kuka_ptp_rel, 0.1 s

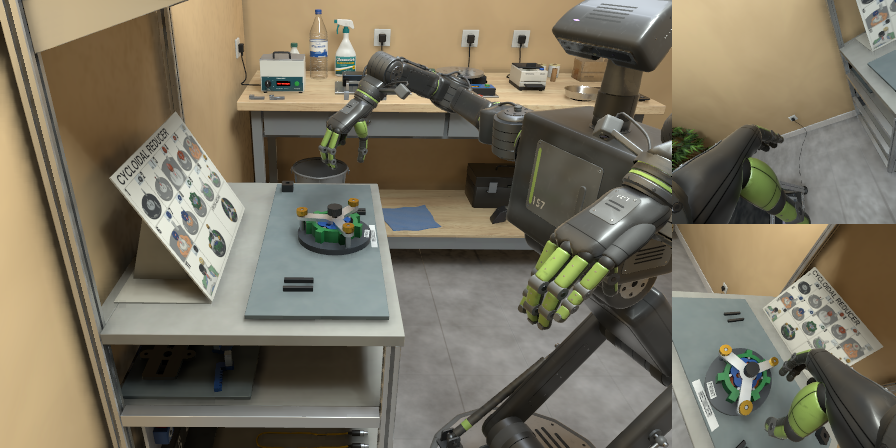R joints 84 98 -60 124 92 -75 19, 366 -393 183, -1 -1 -100, 99 15 -1, 60, tips 15 9 125, 24 84 125, 6 84 126, -10 40 66, -22 39 60. L joints 116 80 -72 129 -87 97 -130, 349 305 261, -1 0 -100, -100 -1 1, 96, tips 15 12 123, 21 -106 124, 4 -106 125, -13 -107 122, -28 -104 102. Torso joints 359. Base. Camera 781 691 618, -30 -83 -46, -94 34 1

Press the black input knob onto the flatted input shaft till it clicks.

R: PTP_REL {A1 0.68, A2 1.49, A3 1.06, A4 -0.97, A5 1.98, A6 -1.33, A7 -2.23}
R: GRIP(60.5)
